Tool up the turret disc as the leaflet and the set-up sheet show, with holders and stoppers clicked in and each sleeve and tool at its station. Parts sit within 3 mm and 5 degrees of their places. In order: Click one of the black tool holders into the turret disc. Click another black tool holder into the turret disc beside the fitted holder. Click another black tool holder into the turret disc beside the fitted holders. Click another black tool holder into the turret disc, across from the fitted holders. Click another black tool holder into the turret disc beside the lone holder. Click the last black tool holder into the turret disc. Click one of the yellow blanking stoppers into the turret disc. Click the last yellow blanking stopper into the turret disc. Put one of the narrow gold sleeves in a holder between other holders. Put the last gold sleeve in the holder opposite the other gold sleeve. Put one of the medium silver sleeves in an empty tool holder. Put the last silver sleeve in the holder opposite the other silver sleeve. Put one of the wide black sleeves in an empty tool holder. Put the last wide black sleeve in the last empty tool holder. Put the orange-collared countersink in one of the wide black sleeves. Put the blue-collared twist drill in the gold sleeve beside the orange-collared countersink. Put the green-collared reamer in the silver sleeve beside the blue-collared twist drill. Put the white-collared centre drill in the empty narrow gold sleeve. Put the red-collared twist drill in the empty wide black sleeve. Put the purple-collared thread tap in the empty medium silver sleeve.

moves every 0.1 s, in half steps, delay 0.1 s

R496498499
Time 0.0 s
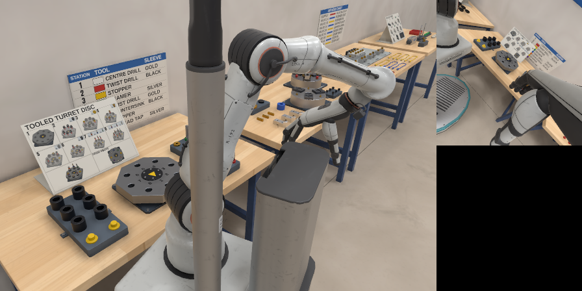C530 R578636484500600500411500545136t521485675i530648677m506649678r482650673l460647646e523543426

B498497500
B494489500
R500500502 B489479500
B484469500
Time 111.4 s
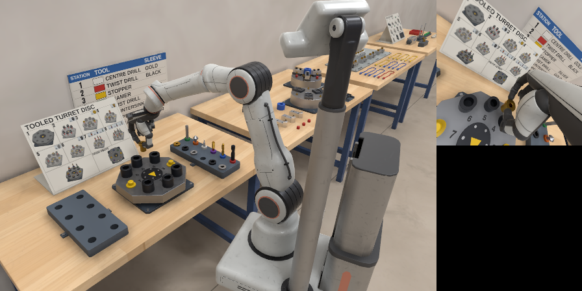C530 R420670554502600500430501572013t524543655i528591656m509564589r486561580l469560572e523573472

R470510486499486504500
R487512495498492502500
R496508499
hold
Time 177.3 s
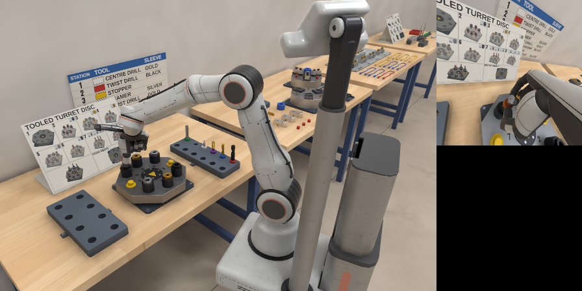C530 R411678534483599497485501599008t525547653i527589656m509564589r486561579l469560572e518573465

R502528500
R502516500
hold
Rt504518492i502481490
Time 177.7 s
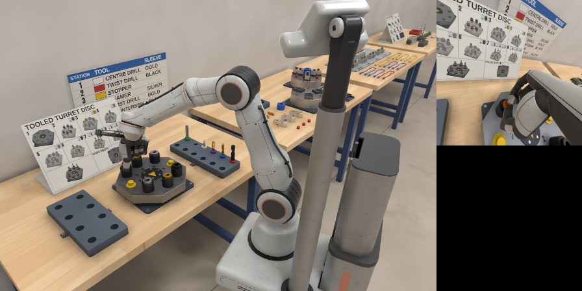C530 R411682534483598497485500599008t525547653i527589655m509564589r486561579l469560572e517574466

hold
R504500499t503514494i502485493
Rt500505498i502495498
R502498500t498500500i501500500
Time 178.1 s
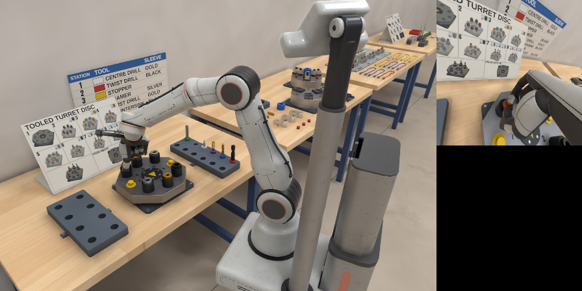C530 R411682534483598497485500599009t526546653i526589655m509564589r486561579l469560572e517574466

R502496500t499499500i501501500
R502496500t499499500i500502500
R502490500t499498500i500502500
R504484501t499494500i499505500m500499503r500499502l500499502
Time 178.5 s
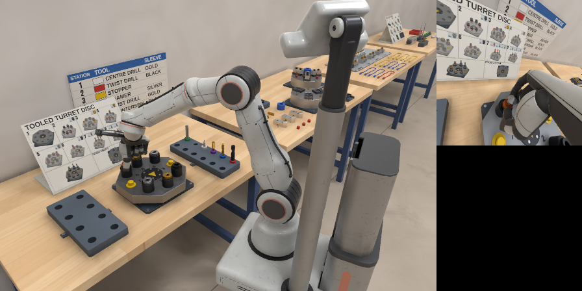C530 R411681534483599497485501599012t525544654i526592656m509564589r486561579l469560572e517574466

R513474505502500500500t499492500i499506500m500499508
R527468513502502498500t499494501i498504501m500499508r500497508l501497507
R550472522t500497501m500500509r500498505l501499504
R568484533500504498500m500499508r500496506l501498507
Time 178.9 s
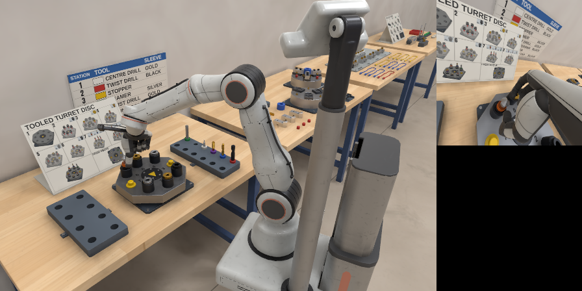C530 R417675536484599498486500599022t524536654i524597657m509563598r486558586l469557578e522572465

R582494540499506496500m500499507r500499507l501499506
R589500543499504494500
R592504542501504494500r500501504
R595504544501506494500l501500501
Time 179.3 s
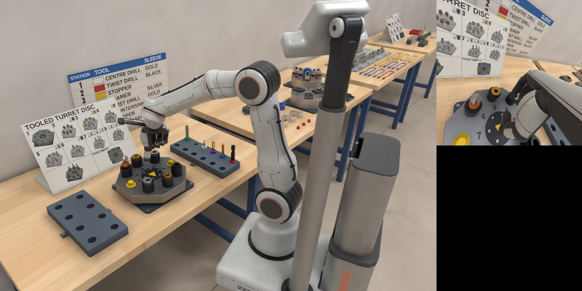C530 R436676546487599498490501599022t524536655i524597657m509562605r486557593l470556584e531569464

R593502544501506494500r500500501
R593502544501506494500
R593504544501504494500
R593504544501504494500
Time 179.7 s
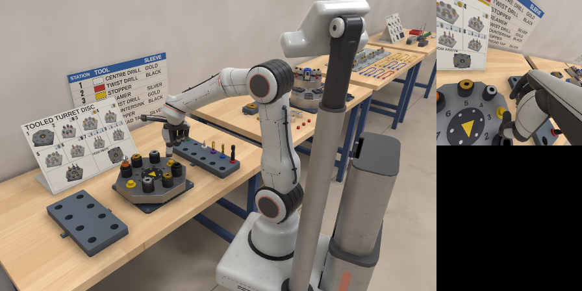C530 R457677556490600498493501600022t524536655i524597657m509562605r486557593l470556584e539568462

R590504543503506493500
R593504544503506493500
R593504544501506494500
R590504543501506494500
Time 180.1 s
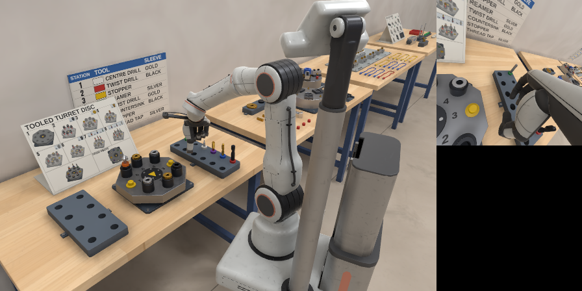C530 R477678566494600499497501600022t524536655i524597657m509562605r486557593l470556584e543567461

R593504544501506494500
R591504545503506493500
R589506543
R584508540501504496500
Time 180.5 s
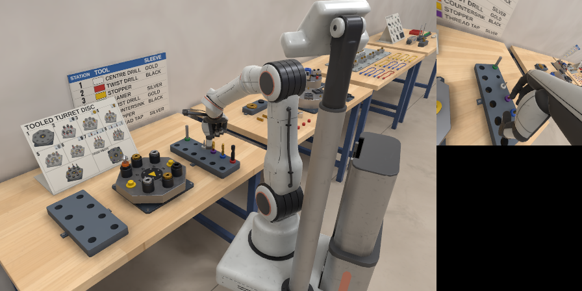C530 R497679576497600499500501600022t524536655i524597657m509562605r486557593l470556584e545567462

R568514531501504494500
R548518523
R527518513
R513514503502502498500
